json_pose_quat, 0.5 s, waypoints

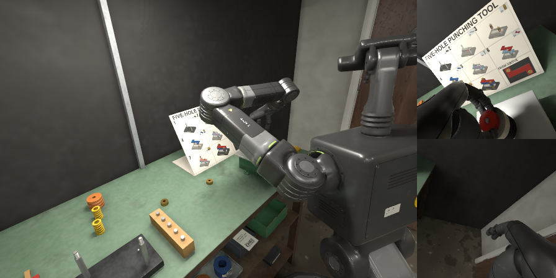R 383 -483 335, 0 0 -100, 100 0 0, 96, tips 15 -12 123, 23 106 124, 6 106 125, -10 40 67, -21 39 60. L 446 92 178, 0 0 -100, -78 -62 0, 27, tips 15 -25 124, 25 -66 125, 7 -69 125, -10 -43 56, -22 -42 51. Base. Camera -298 551 553, 87 -26 -42, -31 -95 -7
{"right": {"position": [0.383, -0.483, 0.335], "rotation": [0.001, -0.707, -0.707, 0.000], "gripper": 0.096, "thumb": [0.015, -0.012, 0.123], "index": [0.023, 0.106, 0.124], "middle": [0.006, 0.106, 0.125], "ring": [-0.010, 0.040, 0.067], "little": [-0.021, 0.039, 0.060]}, "left": {"position": [0.446, 0.092, 0.178], "rotation": [0.001, 0.901, -0.433, 0.003], "gripper": 0.027, "thumb": [0.015, -0.025, 0.124], "index": [0.025, -0.066, 0.125], "middle": [0.007, -0.069, 0.125], "ring": [-0.010, -0.043, 0.056], "little": [-0.022, -0.042, 0.051]}, "base": [0.000, 0.000, 0.000]}

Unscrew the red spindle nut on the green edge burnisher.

{"right": {"position": [0.382, -0.483, 0.334], "little": [-0.022, 0.039, 0.059]}, "left": {"position": [0.443, 0.094, 0.178], "rotation": [0.000, 0.994, 0.108, -0.001], "gripper": 0.013, "thumb": [0.019, -0.059, 0.110], "index": [0.021, -0.047, 0.118], "middle": [0.005, -0.050, 0.117], "ring": [-0.010, -0.042, 0.056], "little": [-0.021, -0.041, 0.051]}}
